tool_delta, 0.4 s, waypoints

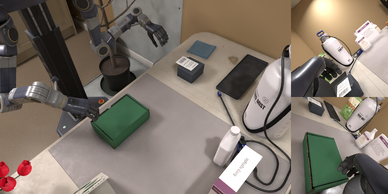R -309 802 579, 9 100 1, 99 -9 10, 59, tips 15 10 125, 21 84 125, 4 84 125, -12 84 122, -27 87 109. L 33 802 1073, 40 79 -45, -47 61 64, 59, tips 15 -10 124, 21 -84 126, 4 -84 125, -13 -84 122, -28 -86 109. Base. Camera 1719, -5 76 64, 100 6 0

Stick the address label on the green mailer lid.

R500500500500500500499t500500500i500500500m500500500r500501500l500501500 L450535481509494484499t500500500i500500500m500500500r500500500l500500500 B501500500
